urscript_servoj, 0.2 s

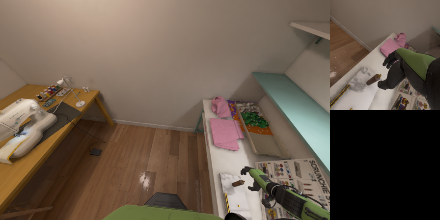R joints -54 73 104 -11 69, 285 -433 940, 0 0 -100, 100 8 0, 52, tips 15 14 124, 24 80 125, 6 81 126, -10 40 66. Torso joints 897. Base. Head 5 48. Camera 129 7 1651, 67 6 -74, 9 -100 0
servoj([-0.9403, 1.2696, 1.8115, -0.1891, 1.2016])
rq_move(117)
set_thumb([0.015, 0.014, 0.124])
set_index([0.024, 0.080, 0.125])
set_middle([0.006, 0.081, 0.126])
set_ring([-0.010, 0.040, 0.066])
set_torso([0.897])
set_base([0.000, 0.000, 0.0000])
set_head([0.0860, 0.8371])

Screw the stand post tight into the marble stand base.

servoj([-0.9333, 1.2505, 1.8051, -0.1843, 1.1841])
rq_move(116)
set_thumb([0.015, 0.013, 0.124])
set_index([0.024, 0.080, 0.126])
set_middle([0.006, 0.081, 0.125])
set_ring([-0.010, 0.040, 0.065])
set_torso([0.870])
set_base([0.000, 0.000, 0.0004])
set_head([0.0868, 0.8401])
